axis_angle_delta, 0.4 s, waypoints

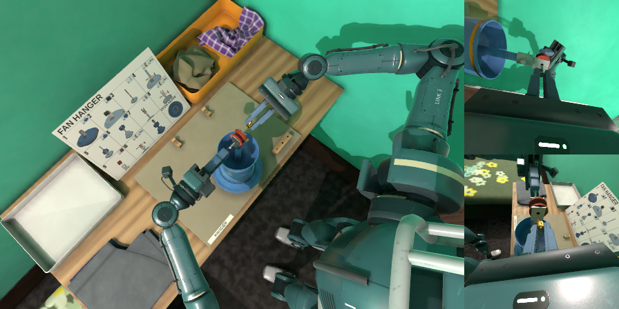R 402 -290 369, 48 73 -49, 88 -34 34, 12. L 442 -178 370, -38 -93 0, 0 0 100, 9. Base. Camera 347 18 1059, 10 -28 -95, -94 -34 0

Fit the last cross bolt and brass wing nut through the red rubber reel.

right gripper: 0.0
left position: -0.1 -0.4 0.1; rotation: 0.04 0.01 -1.00 0.5; gripper: 0.0
base: 0.0 0.0 0.0
